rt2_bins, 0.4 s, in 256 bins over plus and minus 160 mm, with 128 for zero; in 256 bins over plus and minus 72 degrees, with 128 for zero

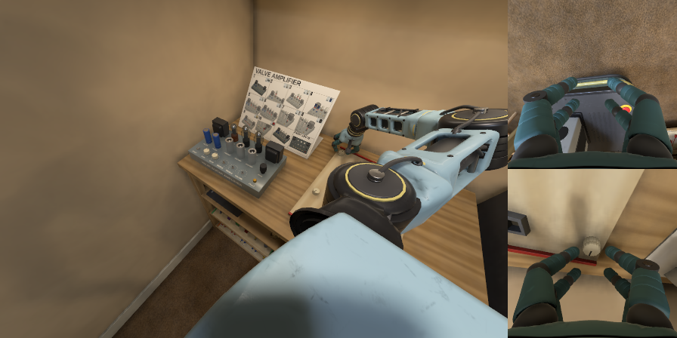R 194 -762 858, 10 -33 -94, 95 32 -1, 34, tips 18 -25 131, 19 25 131, -19 25 131, -19 -26 131. L 51 315 418, -10 0 -99, 98 -17 -10, 40, tips 19 28 131, 19 -28 131, -19 -28 131, -19 27 131. Base. Head -47 50. Camera 103 -58 1397, 44 -47 -77, -73 -68 0

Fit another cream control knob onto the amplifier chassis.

0 128 128 128 128 128 128 177 128 128 128 128 128 128 128 128 128 128 128 128 128 128 128 128 128 128 164 128 128 128 128 128 128 128 128 128 128 128 128 128 128 128 128 128
